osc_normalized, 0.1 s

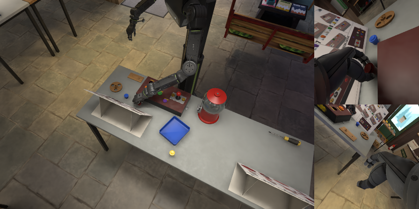R 347 -283 950, 0 0 -100, 77 64 0, 50, tips 13 8 105, 20 70 106, 5 71 105, -8 33 56, -18 33 50. L 501 295 832, 4 -1 -100, -94 34 -4, 29, tips 13 -17 105, 20 -59 106, 6 -59 105, -8 -34 54, -18 -33 48. Base. Camera 683 1109 2090, -20 -50 -84, -93 37 0

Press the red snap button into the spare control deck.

[0.000, 0.000, 0.000, 0.000, 0.000, 0.000, -0.22, 0.000, 0.000, 0.000, 0.000, 0.000, 0.000, 0.000, 0.000, 0.000, 0.000, 0.000, 0.000, 0.000, 0.000, 0.000, 0.001, 0.000, 0.031, 0.000, 0.000, 0.000, 0.66, 0.000, 0.000, 0.000, 0.000, 0.000, 0.000, -0.006, 0.010, -0.003, 0.000, 0.000, 0.000, 0.000, 0.000, 0.000, 0.000, 0.000, 0.000]
